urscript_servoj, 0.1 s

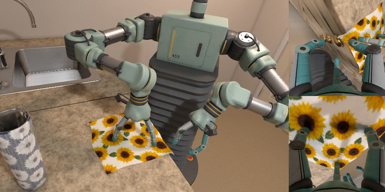R joints 88 27 -93 108 -126 105 92, 459 -89 14, 0 0 -100, -71 71 0, 142, tips 0 -81 147, 71 41 147, -71 41 147. L joints 63 45 -74 136 -156 89 17, 436 86 12, 41 -41 -82, 58 -58 57, 69, tips 0 43 147, 37 -21 147, -37 -21 147. Torso joints 369. Camera 947 63 547, -79 -22 -58, -33 94 10
servoj([1.5339, 0.4787, -1.6222, 1.8786, -2.2039, 1.8275, 1.6111]) # right
rq_move(0) # right
set_thumb([0.000, -0.081, 0.147]) # right
set_index([0.071, 0.041, 0.147]) # right
set_middle([-0.071, 0.041, 0.147]) # right
servoj([1.0994, 0.7827, -1.2921, 2.3736, -2.7174, 1.5499, 0.2971]) # left
rq_move(131) # left
set_thumb([0.000, 0.043, 0.147]) # left
set_index([0.037, -0.021, 0.147]) # left
set_middle([-0.037, -0.021, 0.147]) # left
set_torso([0.369])

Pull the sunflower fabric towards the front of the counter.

servoj([1.6172, 0.4467, -1.6427, 1.9705, -2.2412, 1.9085, 1.6939]) # right
rq_move(11) # right
set_thumb([0.000, -0.073, 0.147]) # right
set_index([0.063, 0.037, 0.147]) # right
set_middle([-0.064, 0.037, 0.147]) # right
servoj([1.0996, 0.7831, -1.2922, 2.3758, -2.7185, 1.5510, 0.2980]) # left
rq_move(130) # left
